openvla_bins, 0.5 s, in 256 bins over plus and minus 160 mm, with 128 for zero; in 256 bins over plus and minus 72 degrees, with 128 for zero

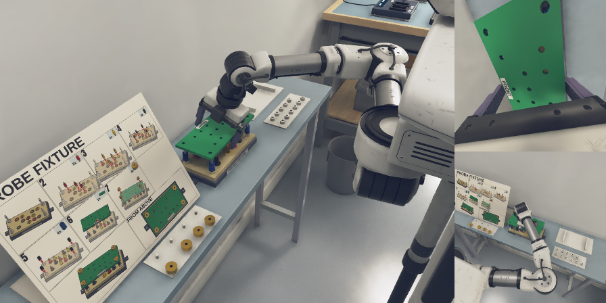R -32 -52 1083, -28 64 72, 81 56 -19, 108. Base. Camera 710, -1 -79 -61

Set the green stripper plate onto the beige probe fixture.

129 119 120 128 128 128 227 128 128 128
